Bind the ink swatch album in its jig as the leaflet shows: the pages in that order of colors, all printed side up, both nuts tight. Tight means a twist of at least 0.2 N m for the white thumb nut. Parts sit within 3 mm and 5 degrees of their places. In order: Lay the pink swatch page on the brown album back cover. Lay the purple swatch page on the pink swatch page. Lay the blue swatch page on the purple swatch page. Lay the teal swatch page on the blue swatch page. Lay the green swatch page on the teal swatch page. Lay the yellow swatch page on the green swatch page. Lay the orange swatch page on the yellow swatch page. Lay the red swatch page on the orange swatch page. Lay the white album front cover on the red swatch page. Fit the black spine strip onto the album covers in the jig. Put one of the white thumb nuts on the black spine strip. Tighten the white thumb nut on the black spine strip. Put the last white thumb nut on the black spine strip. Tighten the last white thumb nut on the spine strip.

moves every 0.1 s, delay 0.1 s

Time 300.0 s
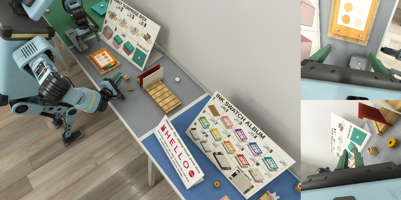C558 R456767457547502588544586474018e402698386 L401781528516597480421500438110e346717600

R509505491492508486500
R509505491491508486500
R509505492491508486500
R508505493490507487500
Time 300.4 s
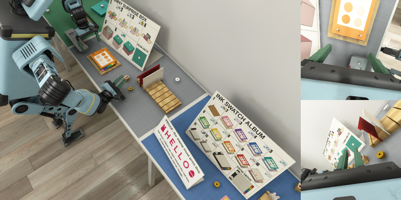C558 R460769453558501582558571459018e401700384 L401781528516597480421500438110e346717600

R508505493489507487500
R508505494489507487500
R508505495489507487500
R508505495488507488500
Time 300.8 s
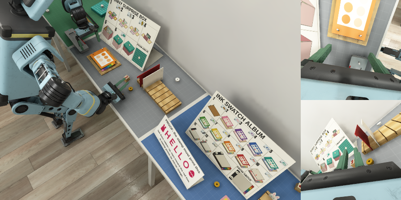C558 R464771450566500575565551443018e402703383 L401781528516597480421500438110e346717600

R507505495488507488500
R507506497488507488500
R508506498487507488500
R509505498487507489500
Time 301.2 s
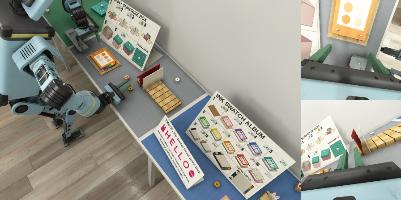C558 R467773448574500568565527429018e403705383 L401781528516597480421500438110e346717600

R511506500488506490500
R517506506490505492500
R524506513493503494500
R525504516496501497500
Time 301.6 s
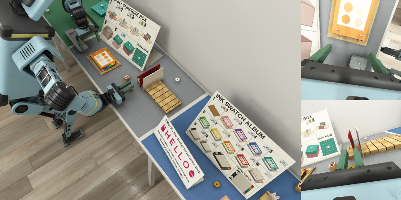C558 R472776449579500561561504421018e405710383 L401781528516597480421500438110e347717600

R522502516
R518500513
R516500511
R513500509
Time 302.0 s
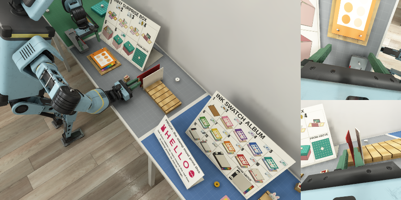C558 R482777455580500560560500420018e408717383 L401781528516597480421500438110e347717600

R511500508
R508500506
R505500504
hold
